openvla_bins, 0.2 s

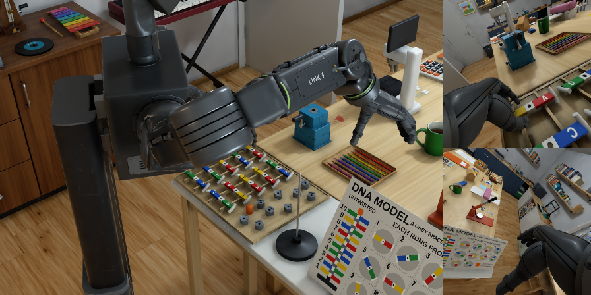R 295 -20 1140, 3 81 58, 98 -13 13, 81, tips 13 -10 103, 18 89 104, 3 89 105, -11 90 102, -24 88 86. L 94 -6 2114, 25 91 32, -78 38 -49, 17, tips 13 -18 105, 13 -59 106, 6 -37 62, -8 -34 56, -18 -32 50. Base. Camera 1266, -4 -81 -58

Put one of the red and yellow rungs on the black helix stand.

128 128 128 128 128 128 255 128 128 128 128 128 128 128 128 128 128 128 128 128 128 128 128 130 129 128 128 128 33 128 126 128 128 131 128 128 128 128 128 128 128 128 128 128 128 128 128
